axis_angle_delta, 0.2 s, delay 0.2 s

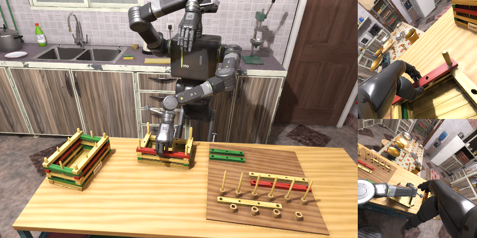R 367 48 503, 0 0 -100, 100 0 0, 96, tips 15 -12 123, 21 106 124, 4 106 125, -13 107 122, -28 104 102. L 641 -13 85, 2 0 -100, -100 -8 -2, 17, tips 15 -30 124, 23 -62 126, 7 -62 125, -11 -43 56, -22 -42 51. Base. Camera 1446 273 806, -82 -21 -54, -26 97 2

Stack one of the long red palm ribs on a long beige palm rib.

right position: 0.0 0.0 0.0; thumb: 0.0 0.0 0.0
left position: 0.0 0.1 -0.1; rotation: 0.15 0.80 0.58 0.1; gripper: 2.0; thumb: 0.0 0.2 0.0; index: 0.0 -0.1 0.0; middle: 0.0 -0.2 0.0; ring: 0.0 0.0 0.0; little: 0.0 0.0 0.0
base: 0.0 0.0 0.0
